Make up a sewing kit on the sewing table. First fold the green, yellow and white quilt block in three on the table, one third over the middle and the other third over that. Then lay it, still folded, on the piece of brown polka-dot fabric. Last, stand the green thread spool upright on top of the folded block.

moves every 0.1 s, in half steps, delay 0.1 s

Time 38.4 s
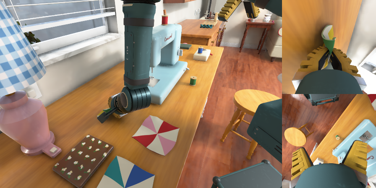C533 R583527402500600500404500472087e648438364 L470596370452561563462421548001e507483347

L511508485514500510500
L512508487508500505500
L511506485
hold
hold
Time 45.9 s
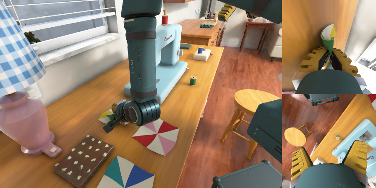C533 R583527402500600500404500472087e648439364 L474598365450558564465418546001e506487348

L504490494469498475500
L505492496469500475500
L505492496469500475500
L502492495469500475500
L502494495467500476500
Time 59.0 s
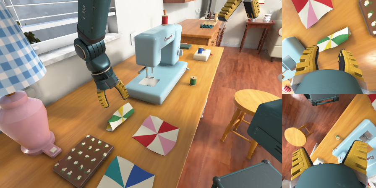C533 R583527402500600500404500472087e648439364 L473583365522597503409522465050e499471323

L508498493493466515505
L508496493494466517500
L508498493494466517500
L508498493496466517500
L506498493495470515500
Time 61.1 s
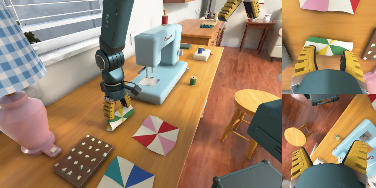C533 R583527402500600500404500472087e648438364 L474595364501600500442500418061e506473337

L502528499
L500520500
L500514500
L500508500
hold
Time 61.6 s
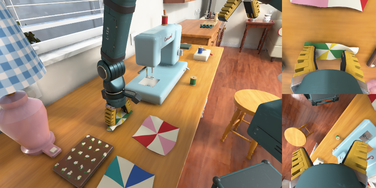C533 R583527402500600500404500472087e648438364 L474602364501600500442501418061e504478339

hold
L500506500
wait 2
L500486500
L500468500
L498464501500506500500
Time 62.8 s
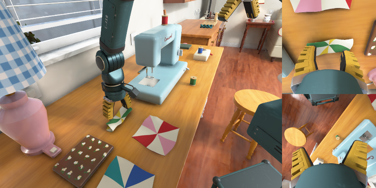C533 R583527402500600500404500472087e648439364 L474594364500600499430500429059e505472336

L500496500500504500500
L500492500502508499497
L499490498502520499500
L499490496500530500497
L499490498500536500500
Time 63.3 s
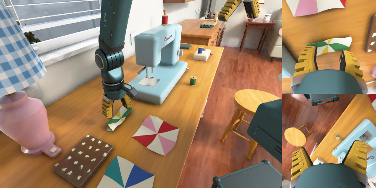C533 R583527402500600500404500472087e648438364 L474593363500600500423500436056e505471334

L497490499500538500496
L499490498500538500500
L499490498500538500497
L499490498500538500500
L499490496500538500497
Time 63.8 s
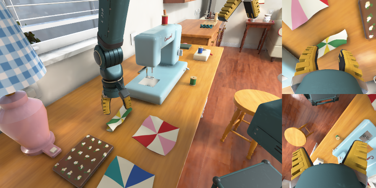C533 R583527402500600500404500472087e648438364 L473590363500600500406500466051e504470331

L499490496500538500500
L498492494500536500496
L499492496500538500500
L499492496500538500497
L499492496500536500500
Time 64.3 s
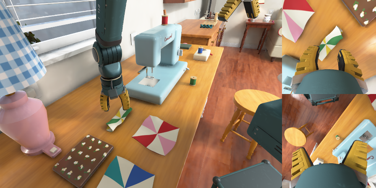C533 R583527402500600500404500472087e648438364 L473588362500600500400500500046e503468326

L498492494500538500496
L498492494500538500500
L498490494500538500497
L498492494500536500500
L498492494500538500496
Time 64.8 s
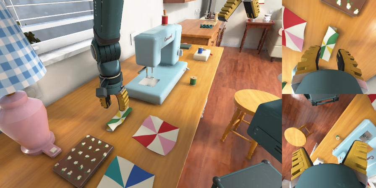C533 R583527402500600500404500472087e648438364 L472585360500600500406500534042e502467322

L496492495500538500500
L499492496500536500500
L499496496500522500500
hold
L500500500
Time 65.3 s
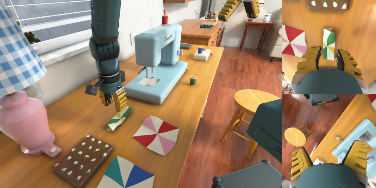C533 R583527402500600500404500472087e648438364 L472584359500600500418500558040e501467319

hold
L499502498500498500493
L491516488500494500500
L483534477500488500487
L478550470500486500500
L480558469500486500500
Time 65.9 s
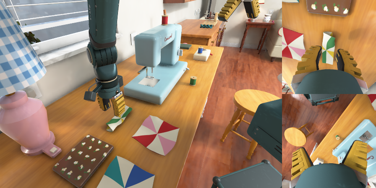C533 R583527402500600500404500472087e648438364 L470588356500600500415500553032e499469319

L488554481500490500500
L495548491
L497534499
L500522500
L500514500500500500497
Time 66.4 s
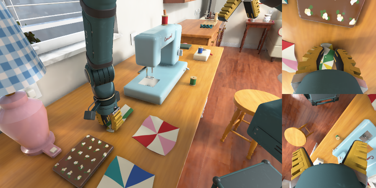C533 R583527402500600500404500472087e648438364 L467600353500600500412500548028e495478320

L500508500
L500504500
hold
hold
hold
hold
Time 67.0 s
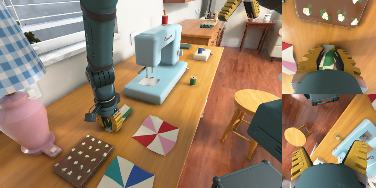C533 R583527402500600500404500472087e648438364 L467602353500600500412500548027e494479321

L500482500
L502460506500502500500
L514450527
L530456551
L541472574
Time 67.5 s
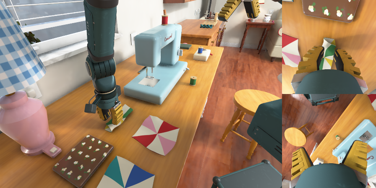C533 R583527402500600500404500472087e648439364 L469594356500600500413500549027e496475320

L537490565
L520498535
hold
hold
R500500500 L519512533
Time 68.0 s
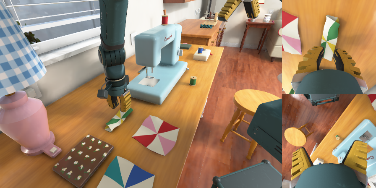C533 R583527402500600500404500472087e648439364 L475591367500600500413500549027e500472327

L537526563
L531538553
L512542521
L501534502
L500520500
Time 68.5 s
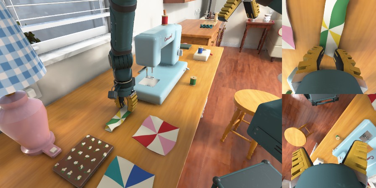C533 R583527402500600500404500472087e648438364 L480599375500600500413501549027e501478335

L500512500
L499508498
hold
hold
L500504500
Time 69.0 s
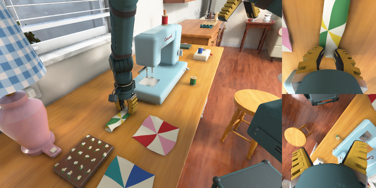C533 R583527402500600500404500472087e648438364 L480601375500600500413500549027e501481336

hold
hold
L500484500
L497462499500500500506
L491442486
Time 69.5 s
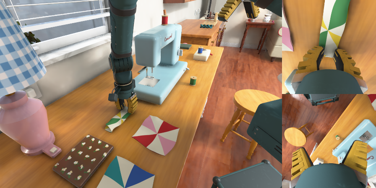C533 R583527402500600500404500472087e648439364 L480599375500600500413500549027e501480336

L484438470501498502522
L474446454
L469462447500500500509
L471478451
L480486465
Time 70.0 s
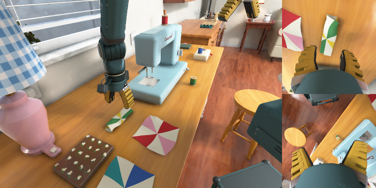C533 R583527402500600500404500472087e648438364 L475586366499600500412499548058e502469326

L491492482
hold
hold
hold
L503518503500504500500
L507536506500508500500
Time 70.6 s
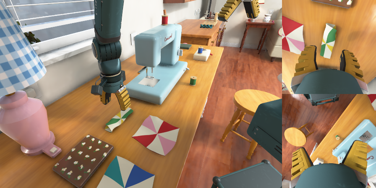C533 R583527402500600500404500472087e648438364 L473585362500600500413500548058e501468322

L507552508499510498500
L505554507499508498500
L505550502
L503538501503502501500
L500526500
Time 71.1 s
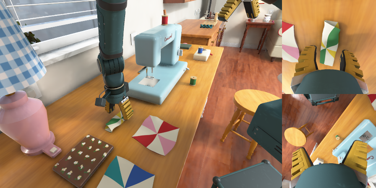C533 R583527402500600500404500472087e648438364 L474598364501600500416501554058e498476327

L500518500
L500510500
L500506500
hold
hold
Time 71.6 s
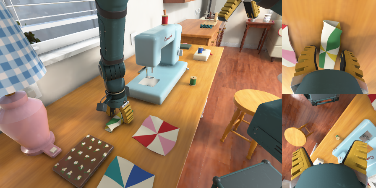C533 R583527402500600500404500472087e648438364 L474602364500600501416500554058e497479328

L500500500500500500463
hold
hold
hold
hold
hold
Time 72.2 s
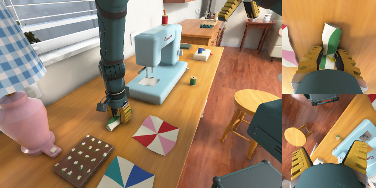C533 R583527402500600500404500472087e648438364 L474602364500600501416500554023e497480328

hold
hold
L500476500
L499450498500498500500
L493428488
L485428471498498501500
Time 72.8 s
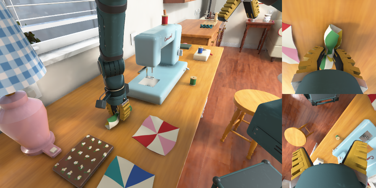C533 R583527402500600500404500472087e648438364 L474597364500600501416500554023e498476326

L470446449498496501500
L461472431
L456492418499496498500
L456498418
L472500449
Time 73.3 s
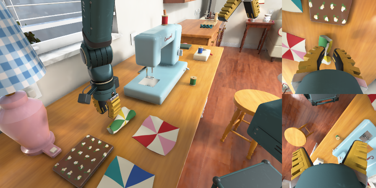C533 R583527402500600500404500472087e648438364 L467585350500600500414500552023e499467314

L489500483
L498500501
hold
hold
L513500518497496493506
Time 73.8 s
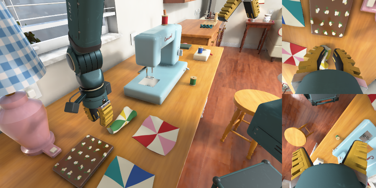C533 R583527402500600500404500472087e648438364 L463585343500600500414500551023e498467310

L526502541492490484518
L537504559487486477500
L541506564486486473516
L538504554489488476500
L529502543491490482500
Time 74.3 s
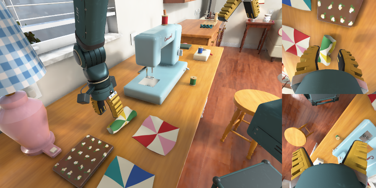C533 R583527402500600500404500472087e648438364 L470586353515599493411517543047e497472316

L515500522494494489500
L505500509499498496500
hold
hold
L506524498
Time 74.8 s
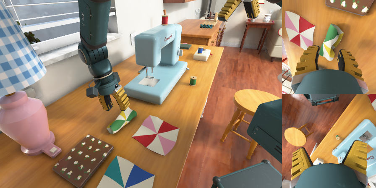C533 R583527402500600500404500472087e648438364 L474586359524597490411526538047e496475320

L511548494
L512558493
L511550494
L507530497
hold
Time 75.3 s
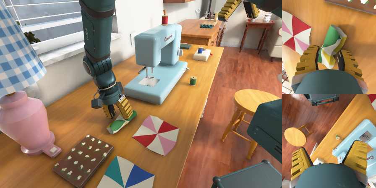C533 R583527402500600500404500472087e648438364 L476596358524597490411526538047e494481322

hold
L502500499500500500460
L500500500500500500460
L500500500500500500460
hold
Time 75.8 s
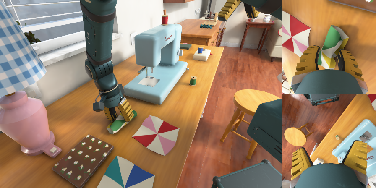C533 R583527402500600500404500472087e648438364 L476598358524597490411526538047e494482323

L500500500500500500460
L500500500500500500478
hold
hold
hold
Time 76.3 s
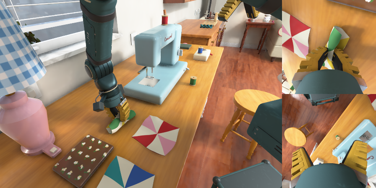C533 R583527402500600500404500472087e648438364 L476598358524597490411526538002e494482323

hold
hold
hold
hold
hold
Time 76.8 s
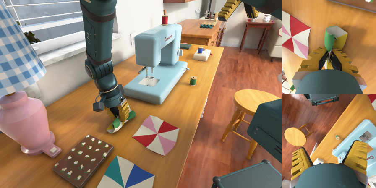C533 R583527402500600500404500472087e648438364 L476598358524597490411526538001e494482323

hold
hold
hold
hold
hold
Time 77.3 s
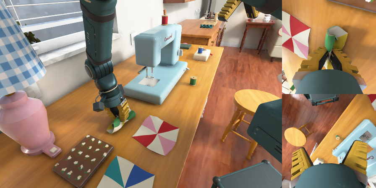C533 R583527402500600500404500472087e648438364 L476598358524597490411526538001e494482323

hold
hold
hold
hold
hold
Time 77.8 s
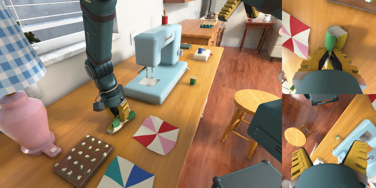C533 R583527402500600500404500472087e648438364 L476598358524597490411526538001e494482323

hold
hold
hold
hold
hold
